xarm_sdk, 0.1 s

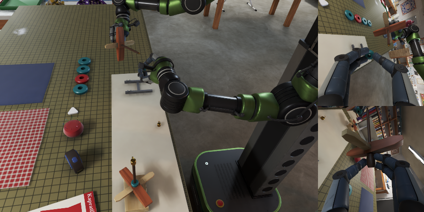R 671 -273 233, 25 96 -10, 30 2 95, 14, tips 0 -16 145, 12 15 145, -12 14 146. L 572 -73 231, 39 -80 -45, -34 -58 74, 8, tips 0 12 144, 12 -13 146, -12 -14 147. Base. Camera 638 618 712, -13 -71 -70, -99 14 4
right.set_servo_cartesian([671.5, -273.0, 232.8, 95.9, -16.3, 164.0])
right.set_gripper_position(92)
right.move_thumb(0.0, -16.5, 145.1)
right.move_index(11.5, 14.8, 145.3)
right.move_middle(-11.5, 13.6, 146.3)
left.set_servo_cartesian([572.3, -72.8, 230.9, 121.3, -30.2, 9.1])
left.set_gripper_position(54)
left.move_thumb(0.0, 11.8, 143.7)
left.move_index(11.5, -12.6, 146.2)
left.move_middle(-11.5, -13.9, 146.6)
base.move(0.0, 0.0, 0.0)

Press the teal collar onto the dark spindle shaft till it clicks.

right.set_servo_cartesian([671.6, -273.2, 232.8, 95.9, -16.4, 164.0])
right.set_gripper_position(0)
right.move_thumb(0.0, -2.0, 139.8)
right.move_index(11.5, 3.0, 140.6)
right.move_middle(-11.5, -0.7, 140.1)
left.set_servo_cartesian([558.9, -92.5, 264.7, 110.5, -33.7, 13.8])
left.set_gripper_position(0)
left.move_thumb(0.0, -16.5, 127.3)
left.move_index(11.5, 12.8, 133.7)
left.move_middle(-11.5, 13.3, 132.2)
base.move(-0.1, 0.0, 0.0)
